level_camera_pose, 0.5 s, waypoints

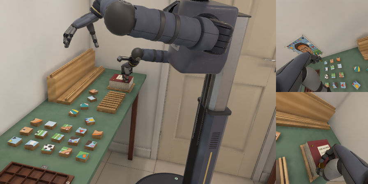R -29 614 1483, 0 100 0, -47 0 89, 7, tips 16 30 125, 17 60 124, 7 45 70, -10 42 62, -21 40 56. L -205 288 1035, 0 100 0, 99 0 16, 96, tips 15 12 123, 21 -106 124, 4 -106 125, -13 -107 122, -28 -104 102. Base. Camera 1470, 3 42 91, 100 -8 0
R493653621500600500453500589007t500500500i500500500m500500500r500500500l500500500 L449572509500600500599500516096t500500500i500500500m500500500r500500500l500500500 B500500500

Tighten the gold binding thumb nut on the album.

R493653621500600500454500589015t495495499i503506500
